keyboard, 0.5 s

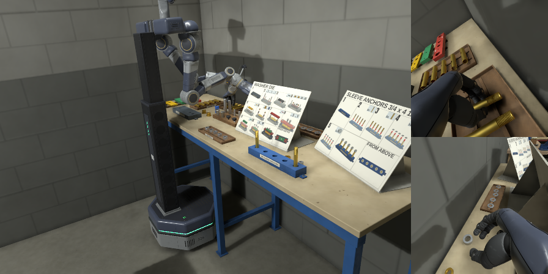R 298 453 1839, 52 79 33, 53 0 -85, 25, tips 14 27 124, 23 66 125, 6 67 125, -10 40 66, -21 39 59. L 153 575 2140, 12 99 7, 51 0 -86, 10, tips 15 -35 124, 24 -60 125, 6 -60 125, -10 -41 58, -21 -39 53. Base. Camera 595, -3 35 93, 100 8 0

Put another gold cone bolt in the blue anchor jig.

R> x1 L> d1 r12 x10 thumb 1 3 1 index 0 -2 0 middle -1 -2 0 ring -1 -1 -1 little 0 -1 -1
